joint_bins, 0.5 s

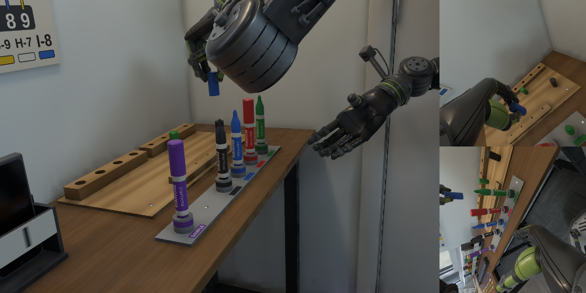R joints -22 11 -36 111 49 -38 77, 233 114 843, -6 100 8, 61 10 -79, 96, tips 15 -12 123, 21 106 124, 4 106 125, -13 107 122, -28 104 102. L joints 28 35 -36 121 16 -97 55, 464 196 929, 1 0 -100, -98 -22 -1, 14, tips 15 -32 124, 24 -62 125, 7 -61 125, -10 -42 56, -22 -42 51. Torso joints 477. Camera -161 775 1045, 70 -65 -30, -70 -71 -6

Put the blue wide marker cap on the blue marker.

128 128 128 128 128 128 128 255 128 128 128 128 128 128 128 128 128 128 128 128 128 128 128 99 159 144 176 138 120 143 0 128 128 128 128 128 128 128 128 128 128 128 128 128 128 128 128
